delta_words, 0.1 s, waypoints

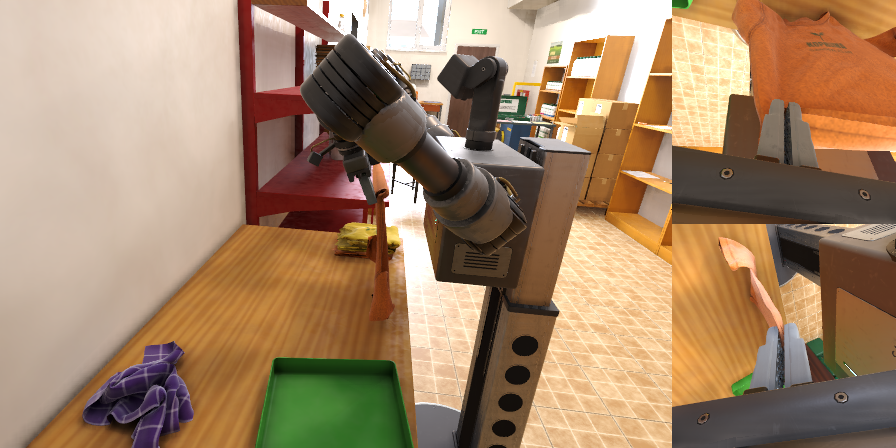R 125 229 1134, 33 91 -25, 93 -36 -8, 4. L 89 260 850, 38 91 16, 5 -19 98, 3. Base. Camera 1414, 2 36 93, 100 -4 0

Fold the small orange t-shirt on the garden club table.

R left 29 down 26 near 1 tipleft 3 close 3 L left 29 down 26 near 2 tipleft 3 close 3
